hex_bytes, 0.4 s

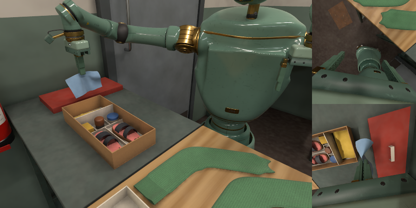R -293 251 741, 2 100 0, -70 1 71, 2. L 423 231 520, 0 100 0, -93 0 36, 110. Base. Camera 414, 0 47 88, 100 0 0

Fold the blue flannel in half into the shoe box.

990844A0B800800800FFF800800800800800800000800800800
